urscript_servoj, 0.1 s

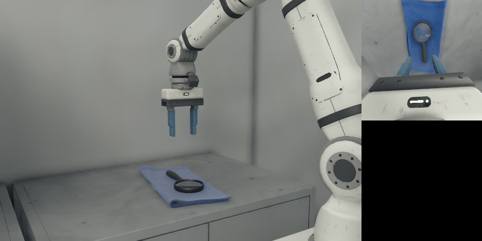R joints -9 18 101 0 61 15, 552 80 161, -1 0 -100, 11 99 0, 54. Torso joints 493. Camera -329 601 337, 86 -50 -14, -50 -86 -1
servoj([-0.1613, 0.3121, 1.7682, 0.0006, 1.0704, 0.2692])
rq_move(130)
set_torso([0.493])

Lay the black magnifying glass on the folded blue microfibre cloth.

halt
